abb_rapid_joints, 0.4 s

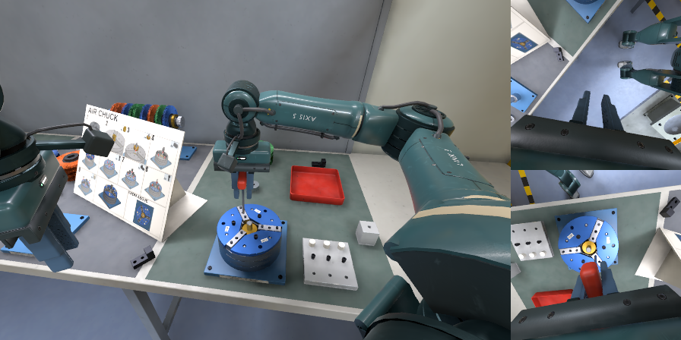R joints 87 60 -79 108 -90 97 -93, 441 -277 175, 2 1 -100, 62 78 2, 17. L joints 123 19 -106 101 -60 81 -31, 399 30 259, 0 0 -100, -96 27 0, 22. Torso joints 420. Base. Head -37 34. Camera 100 -53 516, 66 -50 -57, -60 -80 0
T_ROB_R: MoveAbsJ [87.1,59.5,-79.4,107.9,-89.6,97.1,-93.4], vmax, fine, tool0;
T_ROB_R: g_MoveTo 17.3;
T_ROB_L: MoveAbsJ [123.3,19.2,-106.3,100.9,-59.9,81.0,-30.8], vmax, fine, tool0;
T_ROB_L: g_MoveTo 21.9;
Set_torso [420.0];
Set_base [0.0,0.0,0.0];
Set_head [-37.1,34.5];

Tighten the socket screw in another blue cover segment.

T_ROB_R: MoveAbsJ [87.7,57.6,-80.0,108.1,-89.9,96.3,-126.6], vmax, fine, tool0;
T_ROB_R: g_MoveTo 0.5;
T_ROB_L: MoveAbsJ [123.2,19.3,-106.3,100.9,-60.0,80.8,-30.8], vmax, fine, tool0;
Set_torso [421.0];
